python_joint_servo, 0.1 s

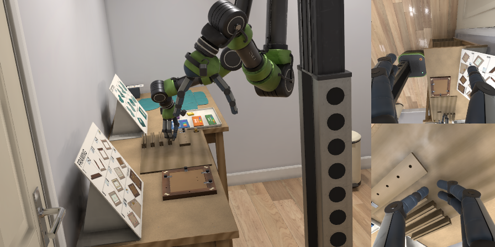R joints 11 8 68 -37 -91 -66, 452 -357 860, 1 0 -100, 51 86 1, 15, tips 0 -17 146, 12 15 147, -12 15 146. L joints 54 6 129 37 -108 137, 358 497 1192, 2 2 -100, 99 -14 2, 126, tips 0 75 145, 12 -74 147, -12 -74 147. Torso joints 828. Base. Camera 447 1669 1502, -3 -96 -28, -99 6 -11
right.servo_j([0.187, 0.139, 1.189, -0.642, -1.595, -1.145])
right.gripper.move(0.015)
right.move_thumb(0.000, -0.017, 0.146)
right.move_index(0.012, 0.015, 0.147)
right.move_middle(-0.012, 0.015, 0.146)
left.servo_j([0.950, 0.102, 2.250, 0.648, -1.879, 2.398])
left.gripper.move(0.126)
left.move_thumb(0.000, 0.075, 0.145)
left.move_index(0.012, -0.074, 0.147)
left.move_middle(-0.012, -0.074, 0.147)
torso.move(0.828)
base.move(0.000, 0.000, 0.000)

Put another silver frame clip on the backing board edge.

right.servo_j([0.259, 0.088, 1.249, -0.704, -1.429, -1.361])
right.move_thumb(0.000, -0.017, 0.145)
